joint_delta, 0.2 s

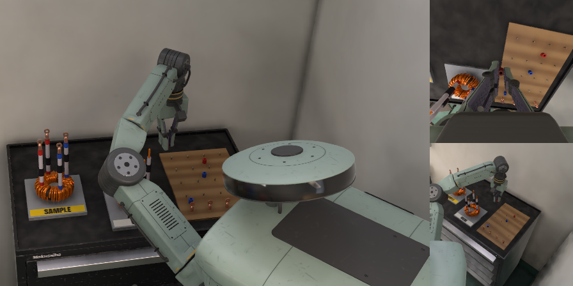R joints -4 117 78 75 -114 -107 -47, 650 -340 114, 1 -1 -100, -51 -86 0, 9. Torso joints 618. Base. Camera -288 1022 1244, 41 -72 -56, -83 -56 10

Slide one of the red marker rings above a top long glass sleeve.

R447524469503474467498491 B500500500
